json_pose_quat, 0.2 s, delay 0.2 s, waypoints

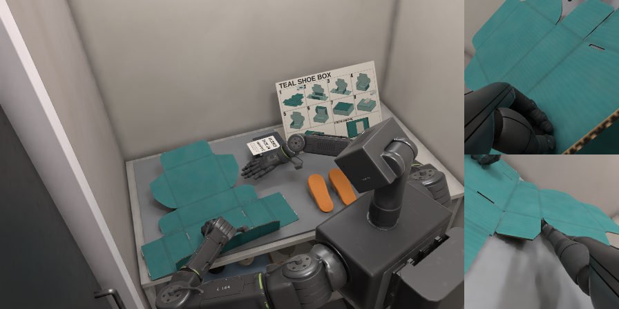R 634 -104 27, 11 20 -97, 48 85 22, 22, tips 47 87 62, 22 118 84, 4 126 89, -15 122 81, -33 103 71. L 514 193 28, 6 -1 -100, -98 20 -6, 4, tips 12 -31 105, 17 -48 105, 3 -48 105, -10 -48 103, -23 -50 92. Base. Camera -301 579 1203, 64 -38 -67, -57 -81 -9
{"right": {"position": [0.634, -0.104, 0.027], "rotation": [0.027, 0.251, 0.961, 0.109], "gripper": 0.022, "thumb": [0.047, 0.087, 0.062], "index": [0.022, 0.118, 0.084], "middle": [0.004, 0.126, 0.089], "ring": [-0.015, 0.122, 0.081], "little": [-0.033, 0.103, 0.071]}, "left": {"position": [0.514, 0.193, 0.028], "rotation": [0.020, -0.633, 0.774, -0.022], "gripper": 0.004, "thumb": [0.012, -0.031, 0.105], "index": [0.017, -0.048, 0.105], "middle": [0.003, -0.048, 0.105], "ring": [-0.010, -0.048, 0.103], "little": [-0.023, -0.050, 0.092]}, "base": [0.000, 0.000, 0.000]}

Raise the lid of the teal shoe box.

{"right": {"position": [0.670, -0.062, 0.002], "rotation": [0.034, 0.271, 0.955, 0.117], "gripper": 0.021, "index": [0.022, 0.119, 0.083], "middle": [0.004, 0.129, 0.085], "ring": [-0.015, 0.122, 0.082]}, "left": {"position": [0.513, 0.193, 0.021], "rotation": [0.019, -0.633, 0.774, -0.021], "gripper": 0.012, "thumb": [0.015, -0.024, 0.106], "index": [0.017, -0.048, 0.106]}, "base": [0.000, 0.000, 0.001]}
